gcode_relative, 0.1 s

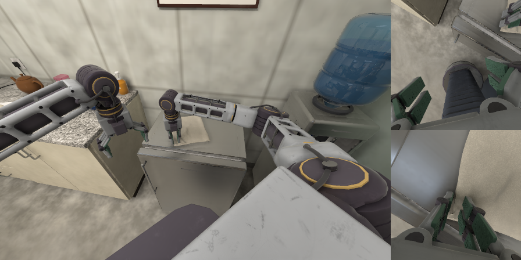R 589 -266 23, 0 -1 -100, -39 -92 0, 22. L 506 -47 189, 0 0 -100, 0 -100 0, 112. Camera 95 -50 573, 60 -42 -68, -58 -82 0

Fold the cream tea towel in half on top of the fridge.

T1 G91 G1 X-0.3 Y0.5 Z-0.2 A0.0 B0.0 C0.0 S23.8
